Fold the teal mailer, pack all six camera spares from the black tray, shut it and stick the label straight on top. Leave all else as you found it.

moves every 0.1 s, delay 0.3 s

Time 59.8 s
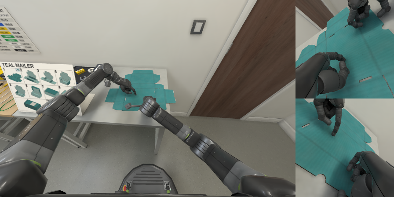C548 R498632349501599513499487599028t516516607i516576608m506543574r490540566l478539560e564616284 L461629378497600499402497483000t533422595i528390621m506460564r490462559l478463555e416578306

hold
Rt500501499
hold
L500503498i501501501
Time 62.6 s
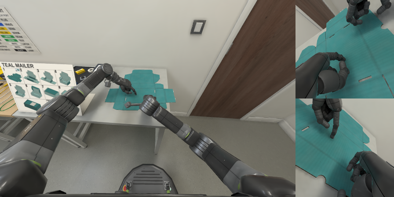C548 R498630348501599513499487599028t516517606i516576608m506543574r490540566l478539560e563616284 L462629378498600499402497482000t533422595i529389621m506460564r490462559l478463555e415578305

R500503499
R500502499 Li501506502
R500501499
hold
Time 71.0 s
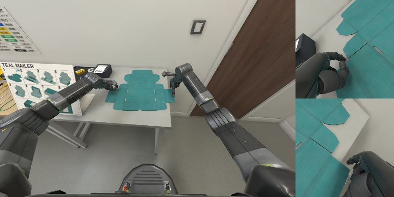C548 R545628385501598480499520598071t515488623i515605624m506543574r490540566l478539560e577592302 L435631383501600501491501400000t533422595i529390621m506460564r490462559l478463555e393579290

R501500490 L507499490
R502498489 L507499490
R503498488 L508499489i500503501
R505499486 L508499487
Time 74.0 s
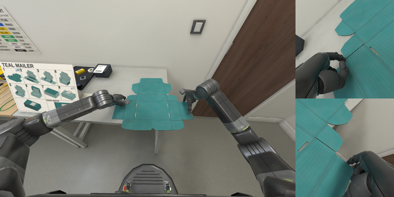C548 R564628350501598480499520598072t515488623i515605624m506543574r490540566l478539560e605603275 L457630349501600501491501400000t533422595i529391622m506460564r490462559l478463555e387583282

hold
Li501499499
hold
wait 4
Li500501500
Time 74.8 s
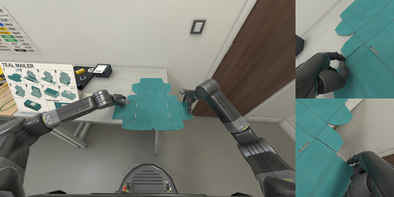C548 R563628350501598480499520598072t515488623i515605624m506543574r490540566l478539560e605603275 L457630349501600501491501400000t533422595i529390621m506460564r490462559l478463555e387583282

hold
hold
Li500501501
hold
hold
hold
hold
hold
Li499500500
Li499500500
Li500500499
Li501500500
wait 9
R506492504500497500500 L499492500
R512486509501494500500 L498485501i500501500
R516484515503491500500 L498481502e498489504
R516488516503489500500 L499484501
R514492517505488501500 L502489499i500499500
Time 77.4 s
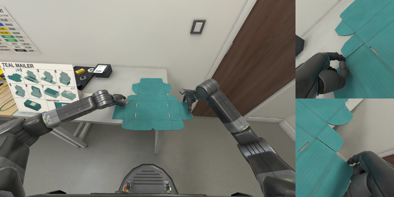C548 R564628350502598480498520598072t515488623i515605624m506543574r490540566l478539560e606602276 L457630349501600500491500400000t533422595i529390621m506460564r490462559l478463555e387583282

R511496516506488502500 L508494496500501500500
R510498517508487502500 L517497492500503500500
R509499517509487503500 L526499490500504501500
R509500518510486504500 L535499487500505500500
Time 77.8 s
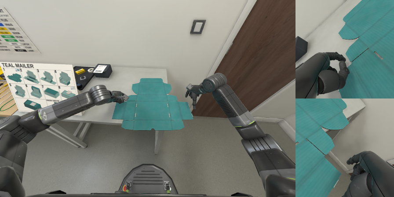C548 R571623358504599486482515597072t515488623i515605624m506543574r490540566l478539560e608598277 L457624349501600500491500400000t533422595i529390621m506460564r490462559l478463555e386580283

R508501517511485504500 L540499486500506500500
R507501518511485505500 L545499483500507500500
R506501518511486505500 L548499482501507500500e530508521
R504501518511487505500 L550499481501507500500
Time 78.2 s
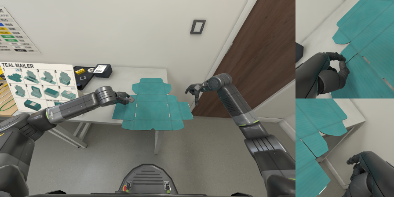C548 R574623366501600498463502593072t515488623i515605624m506543574r490540566l478539560e609598276 L468623345501600500485500401000t533422595i529390621m506460564r490462559l478463555e393583289

R503502517511488505500 L548499482500507500500
R500505517510488506500 L546499482500507500500
R497510518509488507500 L542499483500506500500
R492517518510487507500 L537499486500505500500
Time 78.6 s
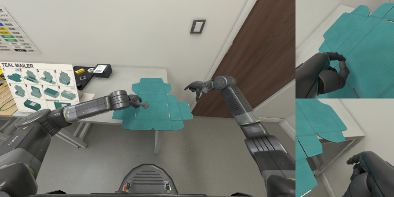C548 R576624373493599512447486583072t515488623i515605624m506543574r490540566l478539560e608598277 L487623339501600501476501403000t533422595i529390621m506460564r490462559l478463555e406586297

R490522519510487508500 L530500489500504500500e525502509
R488527519510487509500 L520500492500503499500
R487528519509488509500 L512500495500502499500
R485529516508489508500 L505503497
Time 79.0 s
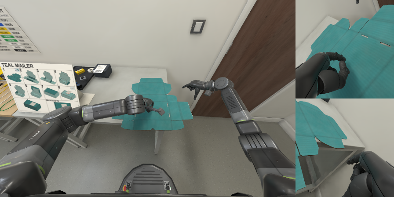C548 R574629381480595522435470570072t515488623i515605624m506543574r490540566l478539560e601601281 L503623333500600501468501405000t533422595i529390621m506460564r490462559l478463555e418589302

R484525515507491507500 L501506498
R484519512506493505500 L499511499
R484513509504495503500 L499514499
R484506506 L499514499
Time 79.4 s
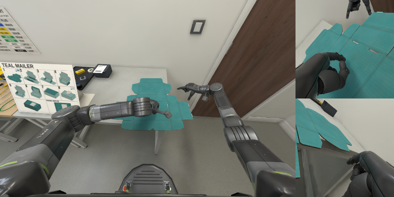C548 R568641389464589528430454555072t515488623i515605624m506543574r490540566l478539560e589598293 L508625331501600500466501406000t533422595i529390621m506460564r490462559l478463555e421590302

R483501504 L499510499
R483500503 L499505499
R484499503 L499504498
R485499502
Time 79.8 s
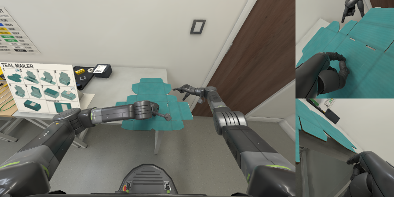C548 R562645393458586530429449549072t515488623i515605624m506543574r490540566l478539560e582591300 L509630331501600500466501406000t533422595i529390621m506460564r490462559l478463555e421592300

R488499501
R493499500 Li500502500
hold
hold
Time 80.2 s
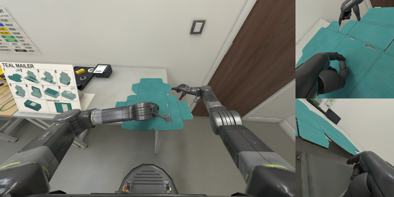C548 R556646394459586530429449549072t515488623i515605624m506543574r490540566l478539560e580593301 L509630332502600502466502406000t533422595i529389621m506460564r490462559l478463555e420593300

Ri501501500
Li500503501
hold
R500498499 Li499503502
R500492499
R500485499 Li499504502
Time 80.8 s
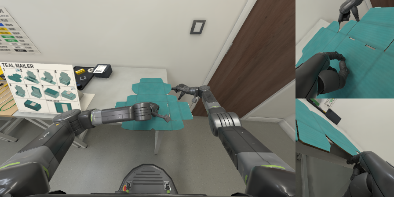C548 R555646395459586530429449549072t515488623i516606624m506543574r490540566l478539560e580594300 L509630332502600502466502406000t533422595i529389620m506460564r490462559l478463555e420593300

R500479500501499501500 Li500503501
R499476501502498502500i499500500
R498474500503497504500
R497474499503496505500
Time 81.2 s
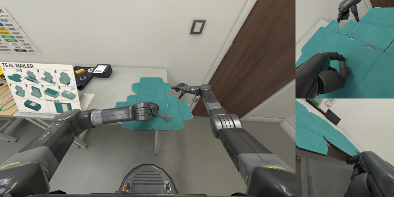C548 R555641395459586530429449549072t515488623i516605624m506543574r490540566l478539560e581595298 L509630332502600502466503406000t533422595i528390621m506460564r490462559l478463555e420593300

R496475497503495506500i500502499
R495475495504494506500 Li500504502
R495475493505493507500i501503499
R495474492505491508500i501506498
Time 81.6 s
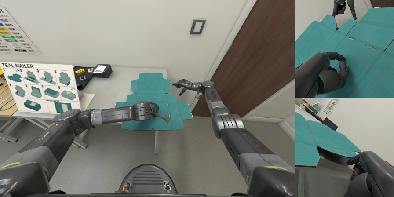C548 R554632395452582531430443543070t515488623i514603624m506543574r490540566l478539560e583594299 L509630332502600502466503406000t533422595i528389621m506460564r490462559l478463555e420593300

R496476492504490508500
R497479492503490507500i501507498
R498486494i501507497 Li501504501
Ri501508497
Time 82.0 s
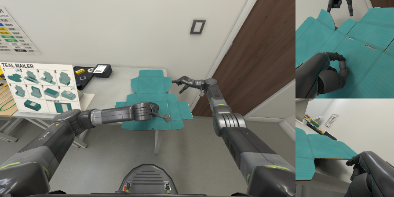C548 R552622392441575530432434532070t515488623i515602625m506543574r490540566l478539560e583591300 L509630332502600502466503406000t533422595i528390621m506460564r490462559l478463555e420593300

R499498498500499500500i501508497
hold
Li501505502
hold
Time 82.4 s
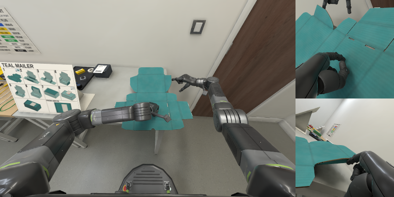C548 R552619391437573527433431527072t515488623i515606623m506543574r490540566l478539560e583589302 L509630332502600502467503406000t533422595i528389621m506460564r490462559l478463555e420593300

Ri501504499
hold
hold
Ri501503499
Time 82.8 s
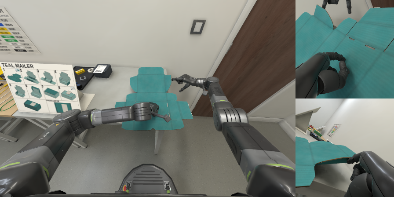C548 R552619391437573527433431527072t515488623i515607623m506543574r490540566l478539560e583588302 L509630332502600502467503406000t533422595i529389621m506460564r490462559l478463555e420593300

R498498499 Li501505502
R494503498501502501500i501502499 Li501506502
R489509498501503501500
R484515498500504501500
R482514499501504501500 L499504498
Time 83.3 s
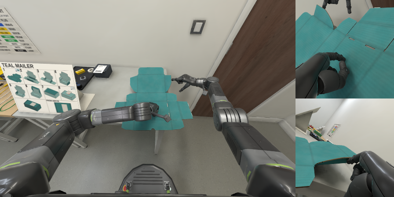C548 R551620391437572528433431527072t515488623i515606623m506543574r490540566l478539560e582589302 L508630332502600502467503406000t533422595i529390621m506460564r490462559l478463555e420593300

R481512499501503502500i501501500
R482507498502501502500i502499500 Li501503501
R484500494502497503500i502498501 Li501502501
R487494488502494505500i502498501 Li500502500
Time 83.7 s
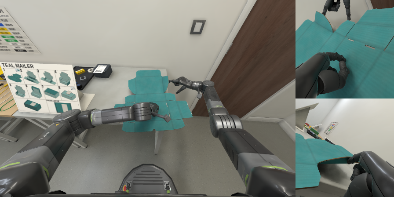C548 R545625391437571532436429530072t515488623i515606623m506543574r490540566l478539560e580597298 L509630332502600503467503406000t533422595i529392622m506460564r490462559l478463555e420593300

R491489484502492504500i502499501e504506495 Li500501500
R495487483501493501500i502499500e508506493
R498484484500493498500i502500500e509503494 Li500502501
R498483484499493497500e508501496 Li500502501
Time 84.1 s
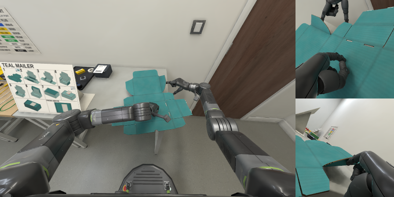C548 R540624388432567530439426526069t515488623i515601625m506543574r490540566l478539560e578599297 L509630332502600503466503406000t533422595i529392622m506460564r490462559l478463555e420593300

R499484485499492495500e508498499 Li500501501
R500484486498491494500i499505499e508495502 Li500501500
R502483487498490493500i498505499e508489505
R503484487498489492500i499504499e507486507 Li500501500
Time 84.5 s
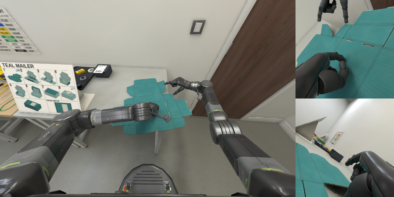C548 R540618381432570522433428520069t515488623i517600625m506543574r490540566l478539560e582601295 L509630332502600502466503406000t533422595i529391622m506460564r490462559l478463555e420593300

R503484487498488491500e506484509 Li500502501
R503485487498488490500 Li500500501
R502486486499488489500
R501487485500488488500
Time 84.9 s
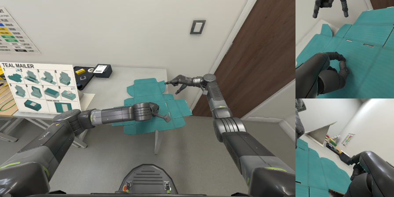C548 R541613376436576512425435512071t515488623i515605624m506543574r490540566l478539560e585597296 L509630332502600502466503406000t533422595i529391621m506460564r490462559l478463555e420593300

R501488484500489488500
R501489484500489487500
R500491486500491488500 Li501500500
R499492488500492490500
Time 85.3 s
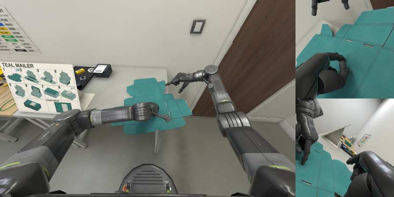C548 R542608370448585502415448500071t515488623i516605624m506543574r490540566l478539560e587592299 L509630332502600502466503406000t533422595i529391622m506460564r490462559l478463555e420593300

R500496492500495494500
hold
R500499499
hold
